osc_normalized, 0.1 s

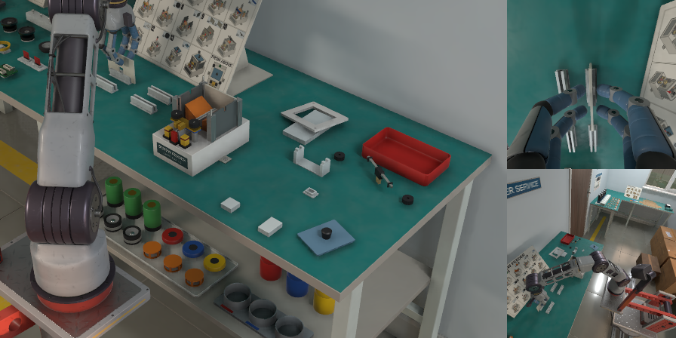R 841 416 70, 0 0 -100, 100 -2 0, 15, tips 18 -15 146, 18 16 146, -18 15 146, -18 -15 146. Base. Camera -389 -1053 1100, 62 51 -59, 64 -76 2

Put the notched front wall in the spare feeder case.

[0.000, 0.000, 0.000, 0.000, 0.000, 0.000, 0.83, 0.000, 0.007, -0.003, 0.000, -0.010, -0.003, 0.000, -0.010, -0.003, 0.000, 0.010, -0.003, 0.000, 0.000, 0.000]
